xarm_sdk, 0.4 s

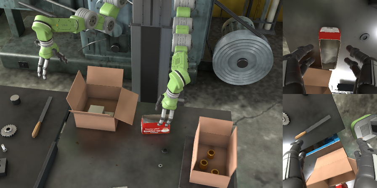R 584 -426 211, 0 1 -100, -90 44 0, 126, tips 18 -74 147, 18 74 147, -18 74 147, -18 -74 147. L 727 143 96, 5 -25 -97, 98 21 0, 80, tips 18 48 147, 18 -48 147, -18 -48 147, -18 48 147. Camera 1769 180 1243, -71 -9 -69, -14 99 1
right.set_servo_cartesian([584.3, -426.4, 211.2, 179.8, 0.3, -116.3])
right.set_gripper_position(850)
right.move_thumb(18.4, -73.7, 147.1)
right.move_index(18.4, 73.9, 146.8)
right.move_middle(-18.4, 73.9, 146.8)
right.move_ring(-18.4, -74.2, 146.6)
left.set_servo_cartesian([727.0, 142.8, 95.6, -179.8, 14.9, 102.0])
left.set_gripper_position(539)
left.move_thumb(18.3, 47.7, 146.9)
left.move_index(18.4, -48.2, 146.9)
left.move_middle(-18.4, -48.3, 146.7)
left.move_ring(-18.4, 47.6, 146.8)

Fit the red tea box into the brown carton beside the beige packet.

right.set_servo_cartesian([584.3, -426.5, 211.1, 179.7, 0.3, -116.3])
right.move_thumb(18.4, -73.1, 147.1)
right.move_index(18.4, 73.8, 146.9)
right.move_middle(-18.4, 73.8, 146.9)
right.move_ring(-18.4, -74.1, 146.7)
left.set_servo_cartesian([727.5, 140.6, 70.6, -179.6, 14.9, 100.5])
left.set_gripper_position(423)
left.move_thumb(18.3, 37.0, 146.9)
left.move_index(18.4, -38.6, 146.9)
left.move_middle(-18.4, -38.2, 146.7)
left.move_ring(-18.4, 37.6, 146.8)
